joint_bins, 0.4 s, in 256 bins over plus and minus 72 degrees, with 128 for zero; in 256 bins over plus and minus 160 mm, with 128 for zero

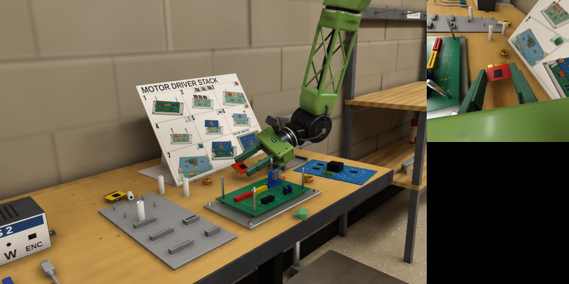R joints 13 58 108 116 60 -9, 965 -13 838, 65 65 -39, 76 -54 36, 45. Torso joints 662. Base. Camera 649 840 1157, 41 -88 -26, -91 -41 -5

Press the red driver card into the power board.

128 128 120 101 130 90 86 128 128 128 128
